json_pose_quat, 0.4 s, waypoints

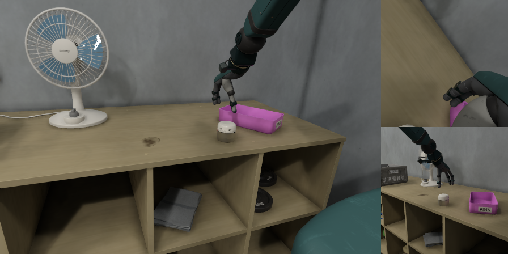R 711 -52 797, 1 -14 -99, 100 10 0, 94, tips 15 -8 124, 21 101 125, 4 102 125. Camera 14 336 993, 88 -34 -34, -35 -94 4
{"arm": {"position": [0.711, -0.052, 0.797], "rotation": [0.052, 0.671, 0.738, -0.048], "gripper": 0.094, "thumb": [0.015, -0.008, 0.124], "index": [0.021, 0.101, 0.125], "middle": [0.004, 0.102, 0.125]}}

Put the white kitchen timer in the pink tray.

{"arm": {"position": [0.714, -0.044, 0.795], "rotation": [0.053, 0.666, 0.743, -0.048], "index": [0.021, 0.102, 0.125], "middle": [0.004, 0.101, 0.125]}}
